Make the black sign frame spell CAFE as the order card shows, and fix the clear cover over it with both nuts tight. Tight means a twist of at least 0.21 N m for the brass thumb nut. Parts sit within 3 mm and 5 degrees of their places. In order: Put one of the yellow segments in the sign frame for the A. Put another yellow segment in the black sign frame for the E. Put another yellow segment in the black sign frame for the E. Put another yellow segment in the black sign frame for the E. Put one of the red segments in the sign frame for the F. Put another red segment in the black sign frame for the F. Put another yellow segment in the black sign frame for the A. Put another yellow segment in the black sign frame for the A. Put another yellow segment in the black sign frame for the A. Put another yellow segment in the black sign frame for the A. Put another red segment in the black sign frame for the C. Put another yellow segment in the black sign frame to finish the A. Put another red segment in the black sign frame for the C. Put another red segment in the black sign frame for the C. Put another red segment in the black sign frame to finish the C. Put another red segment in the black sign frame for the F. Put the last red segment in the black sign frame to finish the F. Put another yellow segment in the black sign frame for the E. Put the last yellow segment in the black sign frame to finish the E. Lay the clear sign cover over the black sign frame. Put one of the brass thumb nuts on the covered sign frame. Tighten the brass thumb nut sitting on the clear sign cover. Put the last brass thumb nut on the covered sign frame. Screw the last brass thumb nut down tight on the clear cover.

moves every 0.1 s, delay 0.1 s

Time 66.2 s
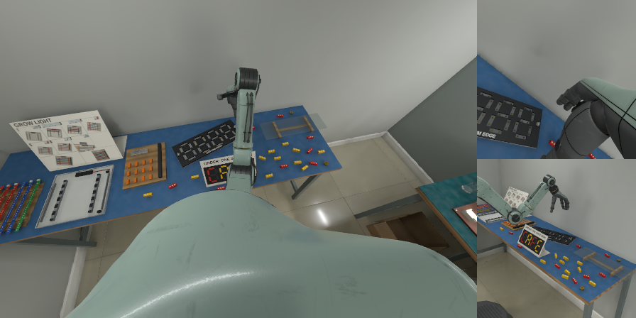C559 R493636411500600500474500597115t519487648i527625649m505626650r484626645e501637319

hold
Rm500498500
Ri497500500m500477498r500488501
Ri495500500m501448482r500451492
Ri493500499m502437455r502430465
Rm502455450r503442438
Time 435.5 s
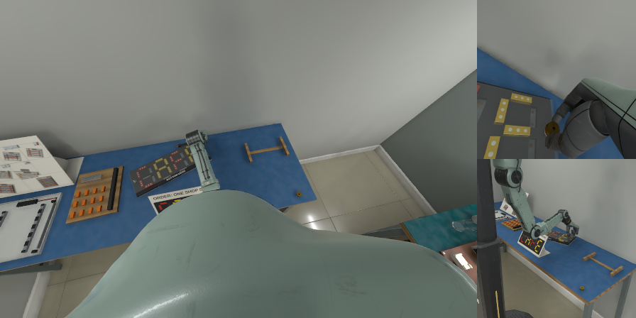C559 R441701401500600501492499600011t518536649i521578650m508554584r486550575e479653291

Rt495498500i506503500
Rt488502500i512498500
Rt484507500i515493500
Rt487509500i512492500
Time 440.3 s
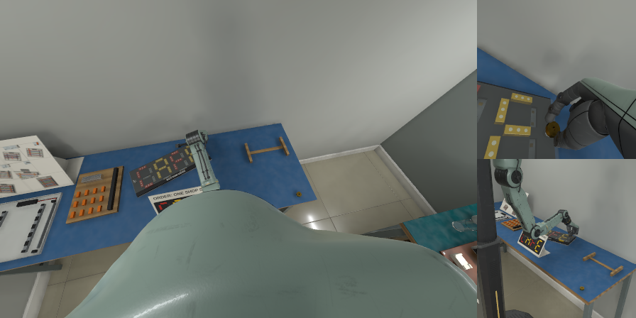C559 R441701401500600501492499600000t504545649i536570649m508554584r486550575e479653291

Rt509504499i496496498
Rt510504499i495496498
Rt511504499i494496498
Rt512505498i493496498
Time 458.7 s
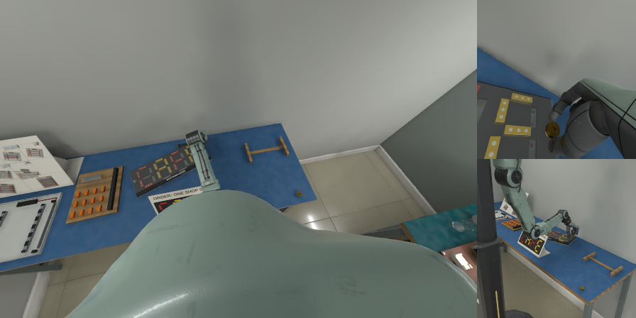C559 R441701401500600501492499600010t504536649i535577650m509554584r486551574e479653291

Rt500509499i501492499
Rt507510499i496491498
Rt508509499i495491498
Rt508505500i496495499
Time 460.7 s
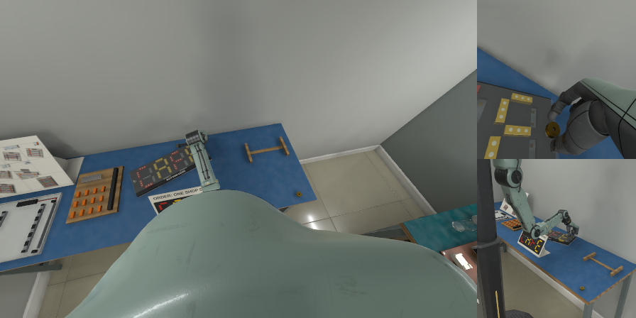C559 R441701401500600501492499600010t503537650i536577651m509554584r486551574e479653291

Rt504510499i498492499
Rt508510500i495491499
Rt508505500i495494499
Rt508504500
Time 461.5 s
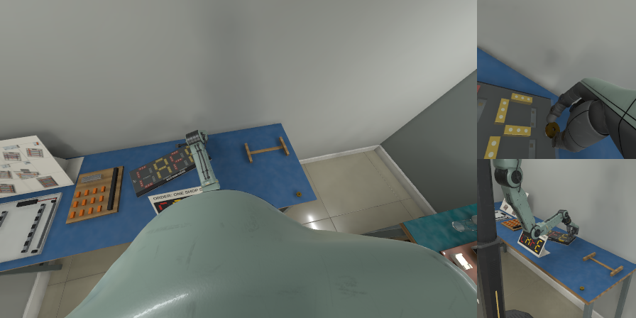C559 R441701401500600501492499600004t507540649i531573651m509554584r486551574e479653291

Rt512506498i493495497
Rt512507498i494494498
Ri495493498
Rt505500500i497501500
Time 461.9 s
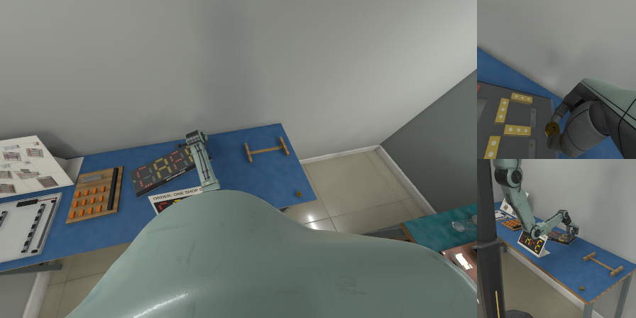C559 R441701401500600501492499600010t515536650i523577651m509554584r486551574e479653291

Rt503497500i499503500
Rt502496500i500504500
Rt498498499i504503499
Rt490501500i510500500
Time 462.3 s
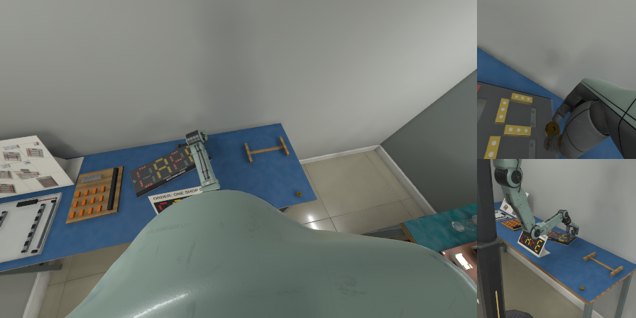C559 R441701401500600501492499600016t518532649i522581650m509554584r486551574e479653291

Rt484506500i514495500
Rt485509499i514492500
Rt493509499i507491499
Rt501509500i500491499
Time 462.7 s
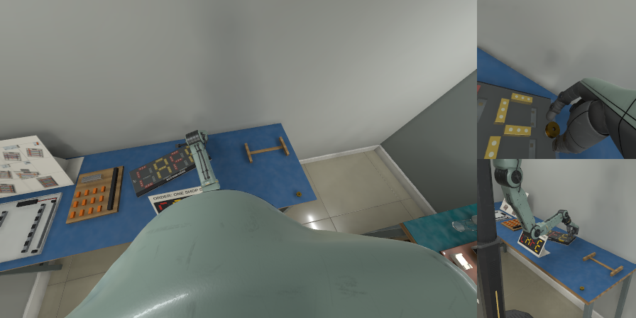C559 R441701401500600501492499600004t501540649i538574650m509554584r486551574e479653291

Rt507509500i495491499
Rt508509499i495492498
Rt508506500i495494499
Rt508505500i495495498
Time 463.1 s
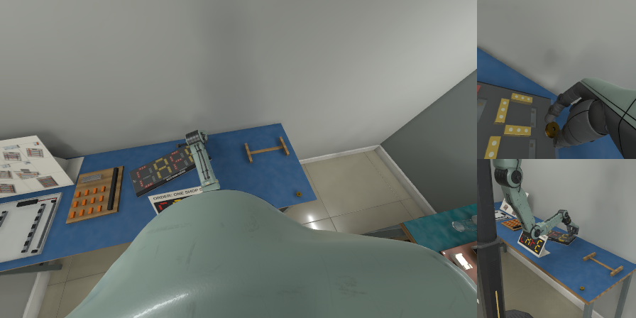C559 R441701401500600501492499600000t504543649i535571651m509554584r486551574e479653291

Rt510504499i495496498
Rt511504499i494496498
Rt512505498i493495497
Rt512506498i493494497
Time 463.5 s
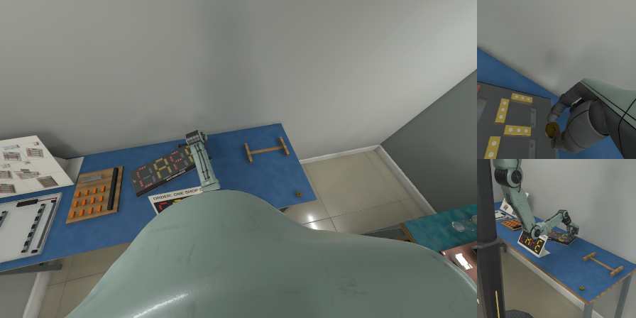C559 R441701401500600501492499600006t508539649i530574651m509554584r486551574e479653291

Rt512507498i494493498
Ri495492498
Rt508509498i497492498
Rt502498500i498502500
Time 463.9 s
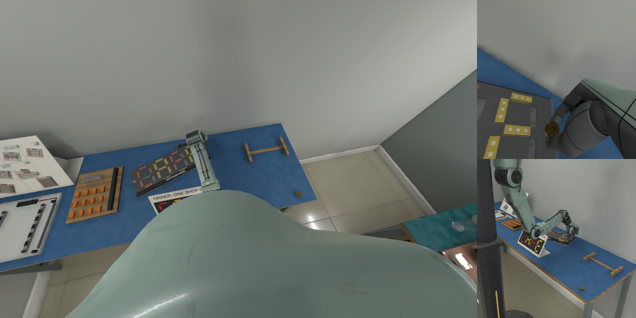C559 R441701401500600501492499600010t518537650i522577651m509554584r486551574e479653291

Rt501495500i500505500
Rt499496500i502505500
R500500500t493499500i508502500
Rt486504500i513496500
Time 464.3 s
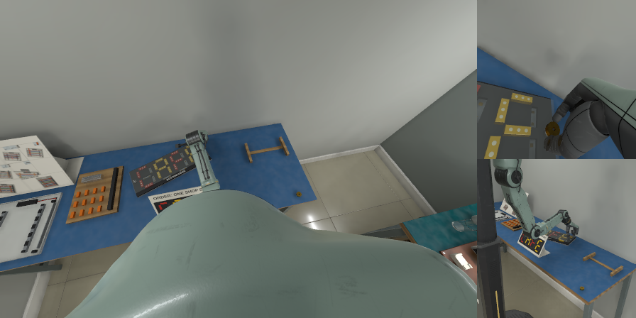C559 R441701401500600501492499600016t518532650i522582651m509554584r486551574e479653291

Rt484508500i514492500
Rt489509499i509491499
Rt498509499i502492499
Rt506510499i497491498
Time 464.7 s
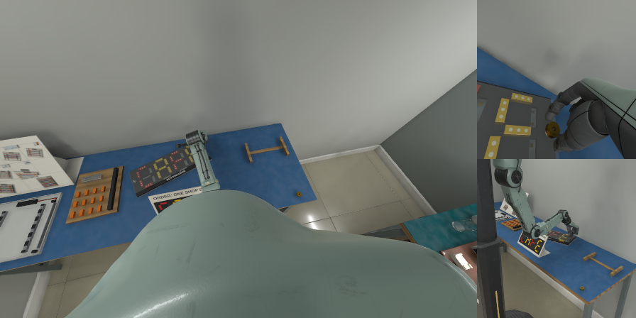C559 R441701401500600501492499600004t501540649i538573650m509554584r486551574e479653291

Rt508510499i495491498
Rt508505500i496495499
Rt508504500i496496499
Rt509503500i495496498
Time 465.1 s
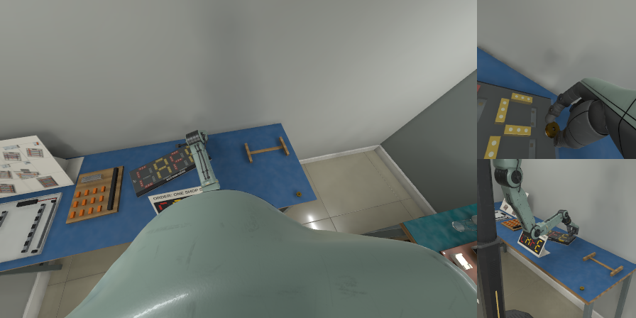C559 R441701401500600501492499600000t504544649i535570650m509554584r486551574e479653291

Rt510503499i494496498
Rt511504499i493496498
Rt512504499i493496498
Rt513505499i494495498
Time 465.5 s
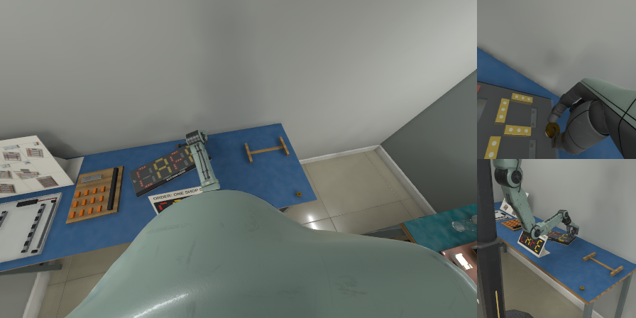C559 R441701401500600501492499600005t508540649i528574651m509554584r486551574e480653291

Rt513507498i494494498
Rt512508498
Rt508498500i497502500
R500500499500501500500t506495500i498505500
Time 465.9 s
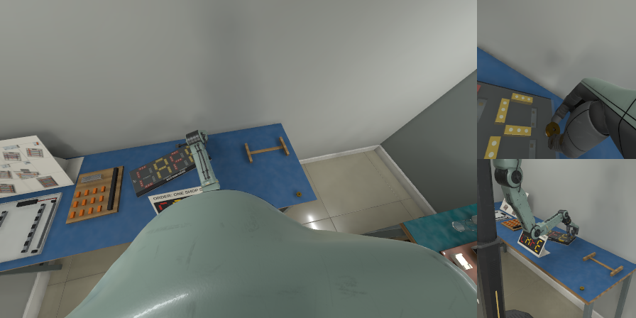C559 R441701401500600501492499600010t514536649i522577651m509554584r486551574e480653291

Ri499505500
R500500500t497498500i505502500
Rt489502500i511498500
Rt484507500i515494500
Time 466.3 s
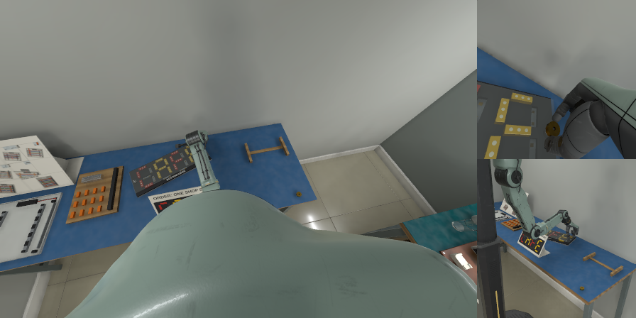C559 R441701401500600501493499600016t516533649i524581651m509554584r486551574e479654291

Rt486509500i513492500
Rt494509500i505492499
Rt503509500i498491499
Rt508510500i494491498
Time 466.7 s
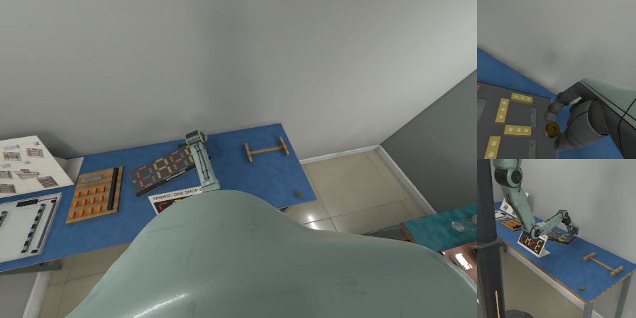C559 R441701401500600501493499600001t502543649i537571650m509554584r486551574e479653291

Rt509506500
hold
Rt509505499i496495498
Rt511504499i495496498
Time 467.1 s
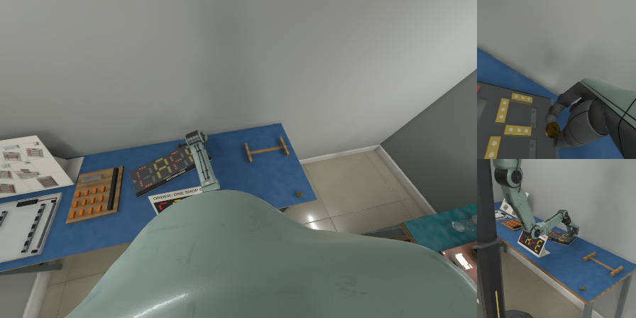C559 R441701401500600501493499600000t503543649i535571651m509554584r486551574e479653291

Rt512504499i493496498
Rt514504499i493496498
Rt514504499i493495498
Rt515505499i494494498
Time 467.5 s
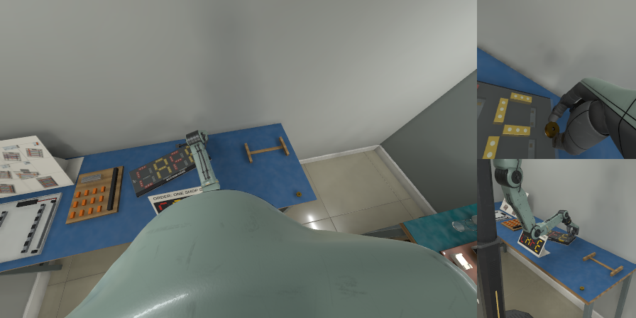C559 R441701401500600501493499600005t507540648i527575651m509554584r486551574e479653291

Rt515506499i495494498
Rt509508498
Rt506504499i498497498
R501499500t506497500i499503499
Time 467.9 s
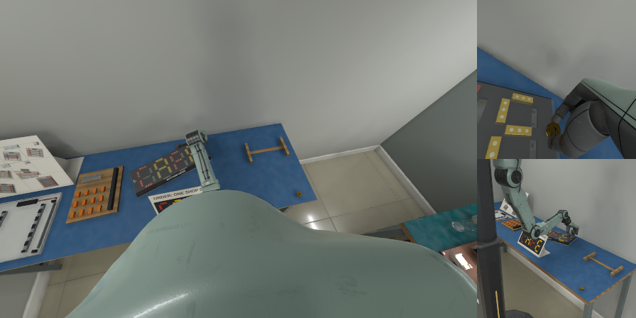C559 R441701401500600501492499600009t513537649i522577651m509554584r486551574e480653291

Rt506495500i499505500
hold
hold
hold
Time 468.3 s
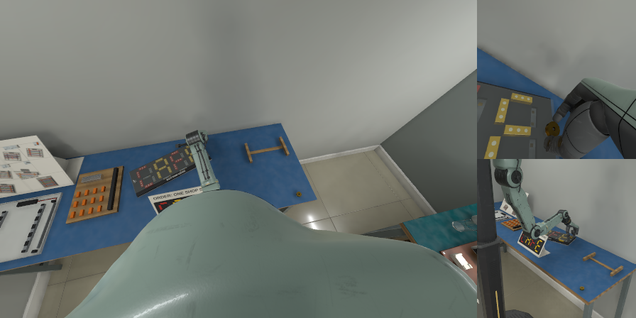C559 R441701401500600501493499600016t519532649i521581650m509554584r486551574e479653291

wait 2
Rt500499500m499500503r500498503
Rr500498505
Rt501500500i499499500r500498505
Rt500497500i499502499m500500502
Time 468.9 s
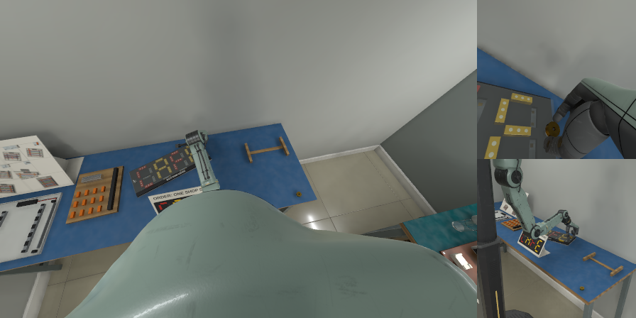C559 R441701401500600501493499600017t519532649i521582651m508553587r486549578e479653291

hold
R500501500t500498500
Rm500499501
Rm500499501
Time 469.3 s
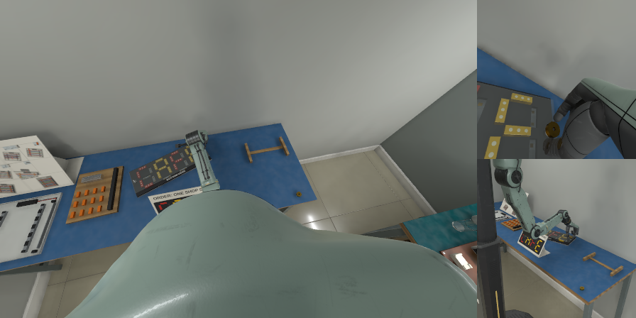C559 R441701401500600501493499600020t519529649i520583650m508553588r486548580e479653291

R500500500
R500501500
hold
R500500500
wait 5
Ri499501500
Rt500504500i500498500
Rt500505500i500497500
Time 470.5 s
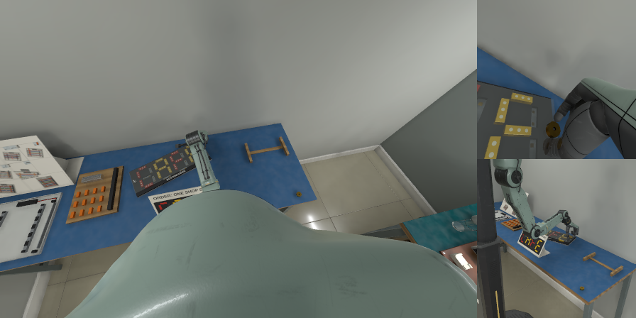C559 R441701401500600501493499600019t519530649i520584650m508553589r486548580e479653291

Rt500505500i500497500
Rt500504500i500496500
Rt500504500
Rt500499500i500496500
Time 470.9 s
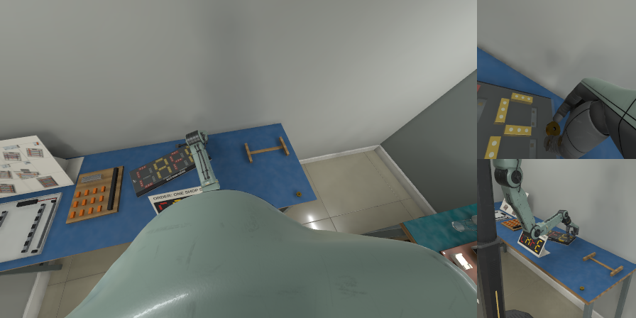C559 R441701401500600501493499600013t519534649i520579650m508552589r486548580e479653291

Rt500499500i500499500
R500501500t500504499i500497499
Rt501509498i501493498m500500497r500500497
R500502499t501513497i501490498m500500496
Rr500500496
Rm500500496r500500496
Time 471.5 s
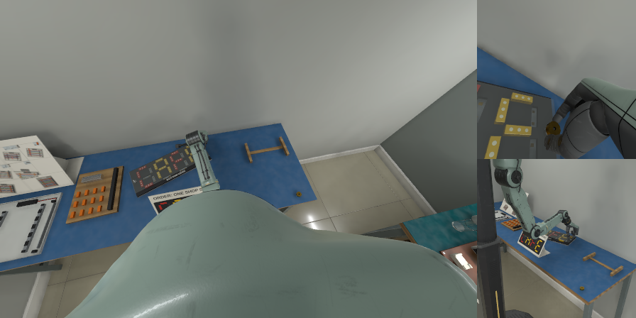C559 R441702401500600501493499600011t519536648i520578650m508553586r486548577e479653291

Rm500500496
Rm500500496r500501497
R500502500m500500496r500501497
hold
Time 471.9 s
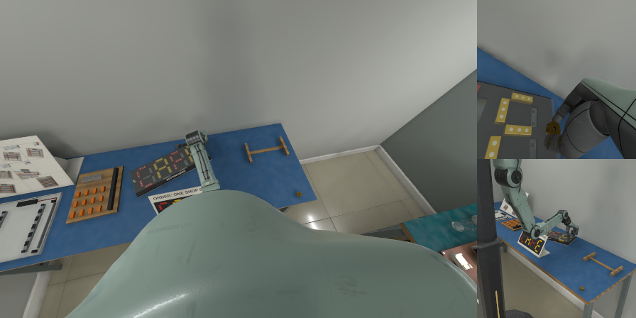C559 R441702401500600501493499600011t519536648i520578650m508553582r486549573e479654291

Rm500500496r500501497
hold
hold
Rm500501498r500501498
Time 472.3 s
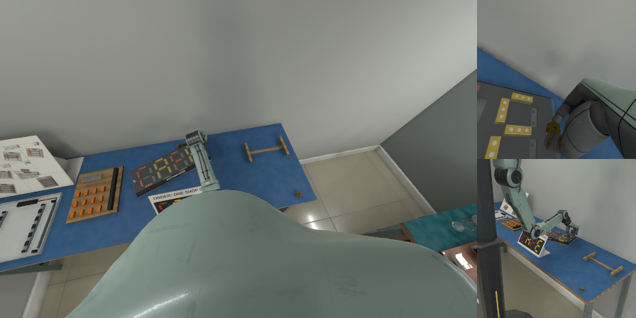C559 R441702401500600501493499600011t519536648i520578650m508553577r486550569e479654291

hold
hold
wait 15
R500502500500502500500
R500502500500508500500
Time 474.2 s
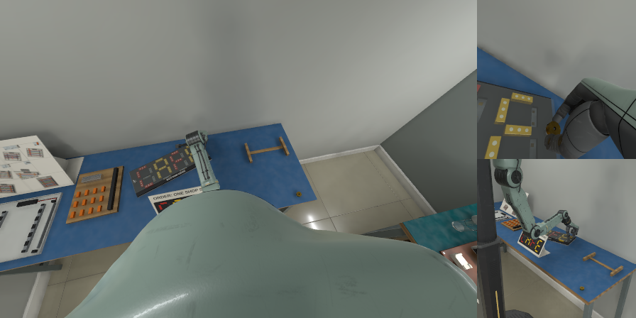C559 R441702401500600501493499600011t519536648i520578650m508554575r486551567e479654291

R500502500500513500500
R500502500500515500500
R501502500500515499500
R501502500500515499500
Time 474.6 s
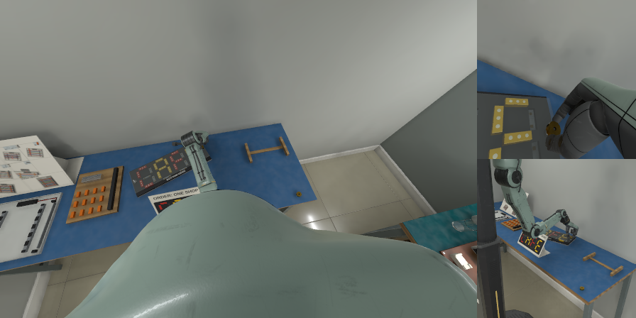C559 R441702401500600501515499599011t517536648i521577650m508554575r486551567e477653292

R500502500500515500500t504511497r500501500
R500502500500516500500
R499502500500516500500
R500502500499515500500
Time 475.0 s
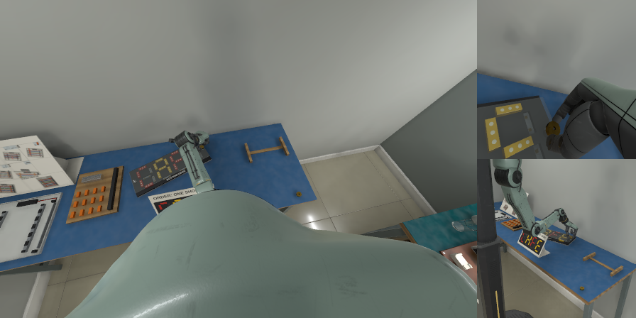C559 R441702401499600501535499594009t516537648i521577650m508554575r486552567e474652293

R500502500499515499500t506510498
R500502500500516499500
R500502500500516500500
R500502500500515500500t508510498
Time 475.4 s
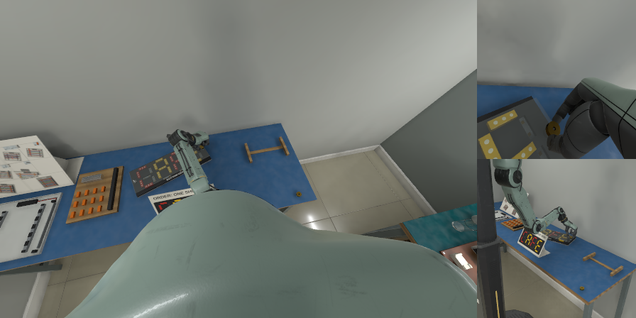C559 R441702401499600501558499582009t515537648i521577650m508554575r486552567e469648298

R500502500500515500500
R499502500499515500500
R499502500499511499500t510510498
R499501500500507499500
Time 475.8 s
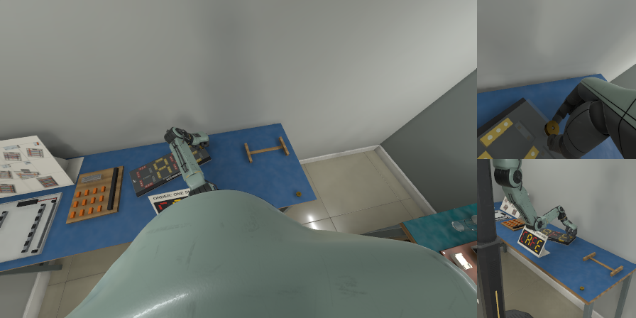C559 R441702401500600500573500569008t515538648i521577650m508554575r486552567e465645302

R500502500501505500500
R499501501500505500500
R500501501500506500500
R500501501501506500500
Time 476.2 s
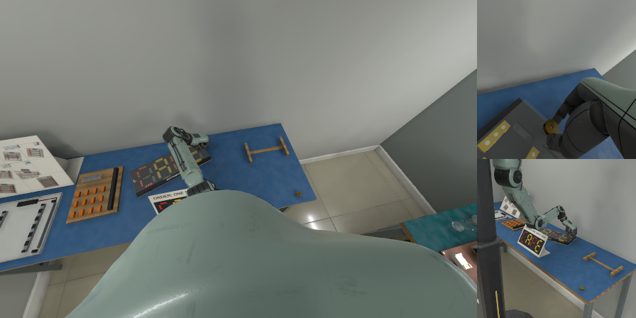C559 R442702400500600500578500563007t517538648i521576650m508554575r486552567e464644303

R500501500500505500500
R499501501500505500500
R499501501500505500500
hold
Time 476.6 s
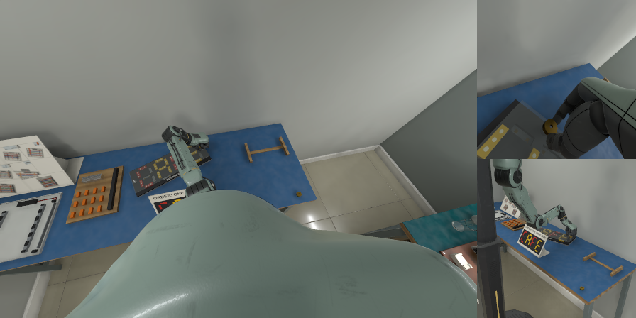C559 R442702400500600500582500557007t518539648i521576650m508554575r486552567e463642305

hold
R500500501500500500500t507507498i500494498
Rt503503499i500497499
Rt499500500i500501500
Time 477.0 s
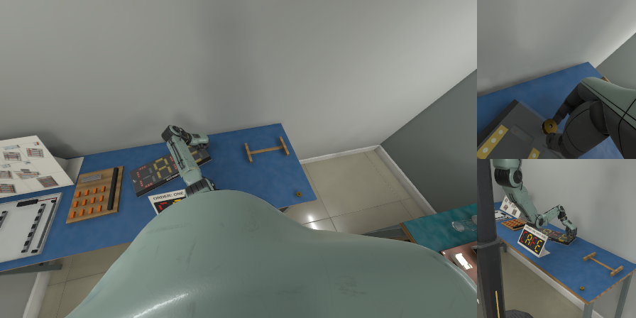C559 R442702399500600500583500557008t518538648i521576649m508554575r486552567e464642304

R499500501t499500500
Rt500499500i500501500
Rt501499500i500501500
Rt501498500i500502500
Rt501495500i499504500
Rt501495500
Rt501495500i500501500
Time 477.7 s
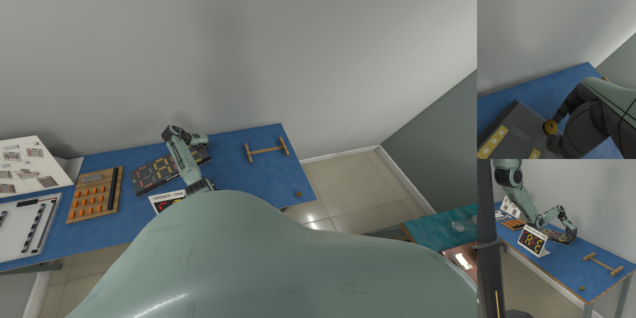C559 R442702399500600500583500556012t517536648i520579650m508554575r486552567e463642304

hold
hold
Rt500501500
Rt500502500
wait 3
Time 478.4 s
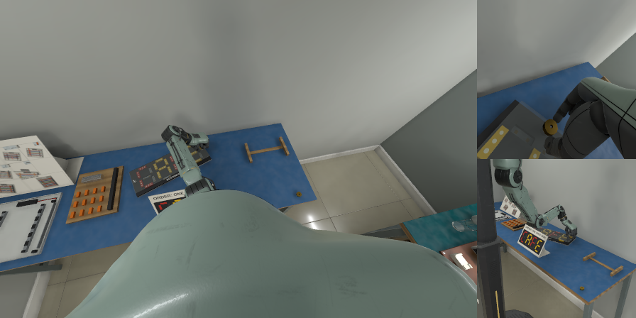C559 R442702399500600500583500556015t518533647i520581650m508554575r486552567e463642304

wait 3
R500500500500498500500
R499500500500490500500
R499501499500484500500t500498501i499501500m500499505r500498504
R499501499500482500500t501497501m500499507r500497507
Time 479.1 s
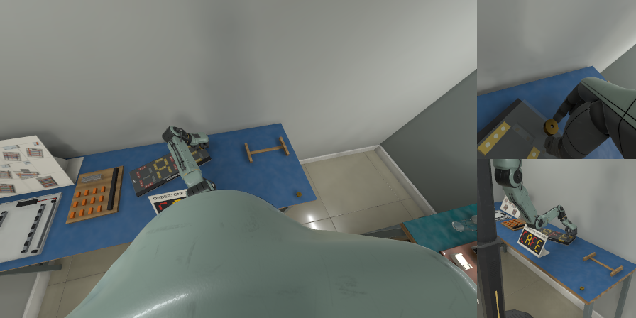C559 R442702399500600500576500565015t518533647i520581650m508554575r486552568e465644303

R499501499500481500500m500500507r500498507
R499501499500479500500i500501500m500500505
R498501499500476500500t500498500
R498501499501474500500
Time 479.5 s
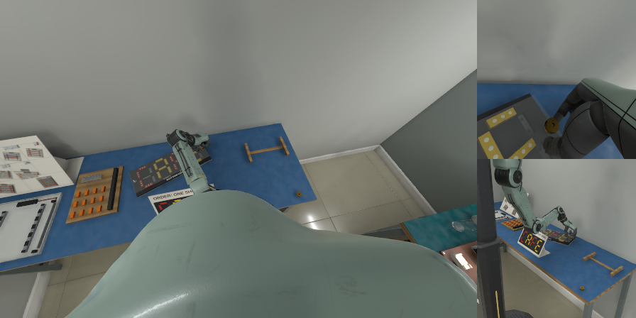C559 R441702399500600500553500585018t520531648i520584650m508553584r486549575e470649297

R499501499501474500500t499498501
R499501499500477500500i500497500
R499501499500480500500i500496500
R499501499500481501500t499499500
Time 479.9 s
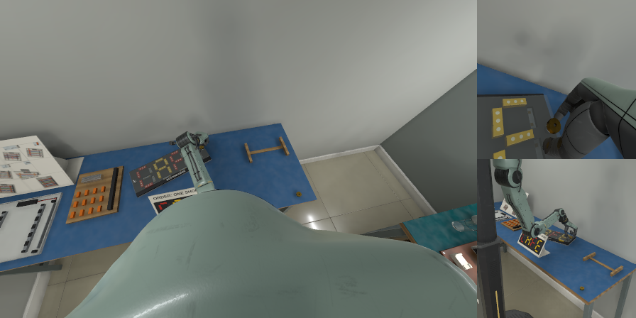C559 R440701399501600500514500599021t519529649i519585650m508552584r486549575e476653291

R499501499500481501500i501495500
R499501499500481500500t499500499i501494499
R499501499500483500500t500501500i501493499
R500501500500484501500t500501500i501493499
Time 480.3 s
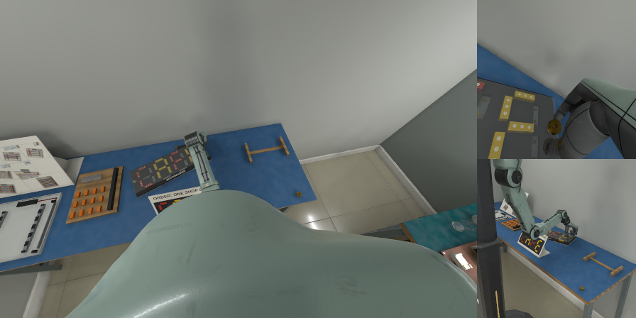C559 R440701399501600501486499599020t519529649i520584650m508552584r486549575e480654290

R500500500499484501500i501493499
R500500499499484500500
R500501499500485500500
R500501499500484500500
